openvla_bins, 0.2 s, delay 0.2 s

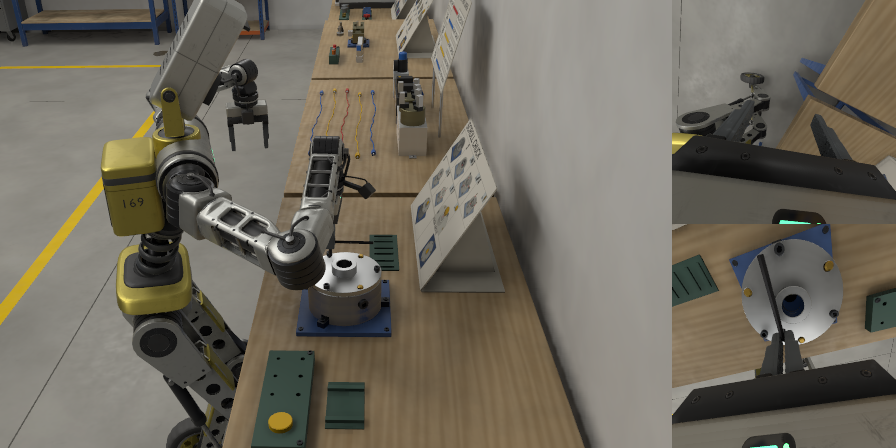R -13 38 1487, 2 88 48, -10 48 -87, 5. L -243 -223 1958, 2 87 49, 98 -10 14, 80. Base. Camera 912, -2 -87 -48

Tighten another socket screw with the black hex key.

128 126 133 129 127 127 0 128 128 128 128 128 128 186 128 128 128
